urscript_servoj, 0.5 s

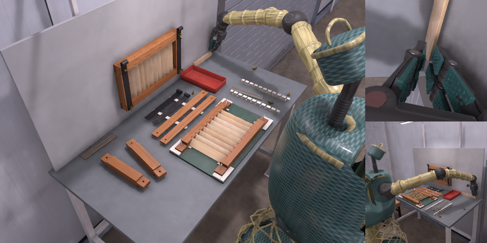R joints 115 38 25 52 -40 -52 84, 983 -611 56, 29 -1 -96, 96 -3 29, 12. Torso joints 597. Base. Camera -73 884 1127, 48 -54 -69, -75 -66 0
servoj([2.0021, 0.6641, 0.4400, 0.9143, -0.6922, -0.9031, 1.4603])
rq_move(228)
set_torso([0.597])
set_base([0.000, 0.000, 0.0000])

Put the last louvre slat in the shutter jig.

servoj([2.0431, 0.7075, 0.4424, 1.0278, -0.7573, -0.7594, 1.5035])
rq_move(221)
set_base([0.000, 0.000, 0.0002])
